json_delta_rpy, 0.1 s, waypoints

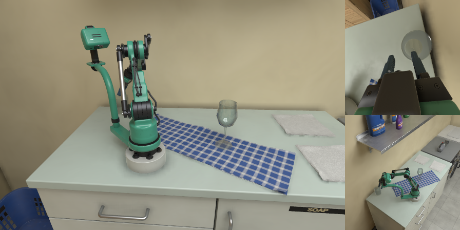R 126 402 129, -32 38 -87, 77 64 -1, 37. Camera -315 -536 484, 57 69 -44, 77 -64 -2

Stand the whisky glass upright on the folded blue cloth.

{"arm": {"position": {"x": -4.7, "y": 6.1, "z": -18.0}}}
